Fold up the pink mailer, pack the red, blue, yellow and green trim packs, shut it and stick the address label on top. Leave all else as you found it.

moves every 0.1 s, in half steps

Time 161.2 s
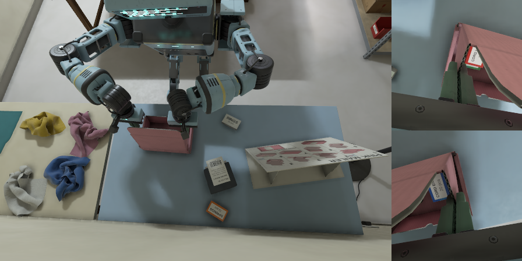C570 R425701326499599487401501514002e365654380 L478702321499599488400500503002e548655361

R505524515466512501500 L499522518466490504500
R502532521458504504500 L504528520458496504500
R501538523455502505500 L505534518454498506500
R501540520452502505500 L505538515452500505500
R498542514452502505500e486514506 L503540511452500505500e514510502
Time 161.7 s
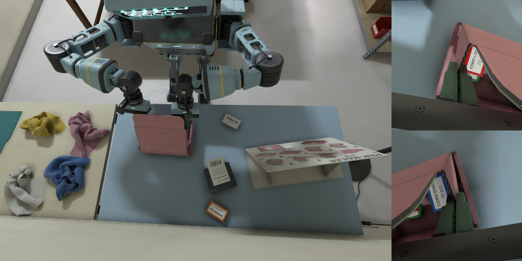C570 R426710331495586449402505518002e356656385 L478710326496586449400496501002e557656363

R498540509455502505500e494518497 L503540508455498505500e503514497
R499536504462502503500e500524492 L503536506462498506500
R499528501470500503500 L502530504470498505500
R497518500482500502500 L501520501482500502500
R497508500492502500500 L501510501490500502500
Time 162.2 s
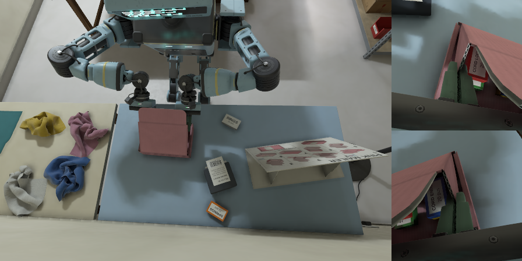C570 R426718333494566425401508515002e356662383 L479718327493566425400493502002e556660361

hold
hold
L501502499500500500516
hold
L503500500499502499519
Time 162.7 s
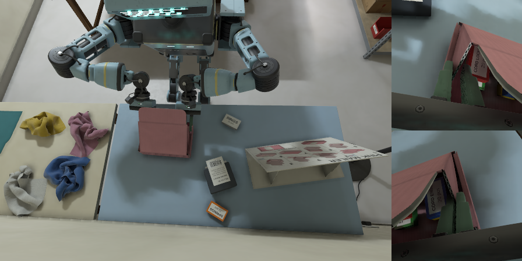C570 R426719333493565424402508515002e356662383 L479719328493565424400493503018e556661361

L502496504498504496500
R500500500497500500500 L502490510
L505478527500504494500
L514470538500506494497e513470512
L548470525503504494507
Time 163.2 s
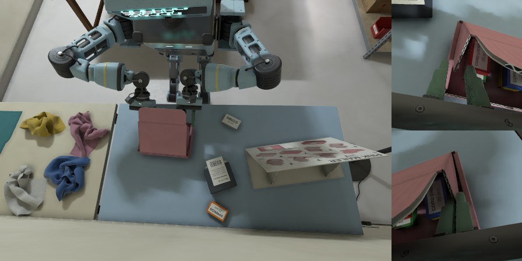C570 R426719333493565424402508516002e356662383 L480714333493564424400497507022e557657363

L582476505510502495496
R501500499 L592476495518502495500e604488558
L579470494527502495492e584484559
L545458498539502493500e548498533
L516450501552500494500e509508502
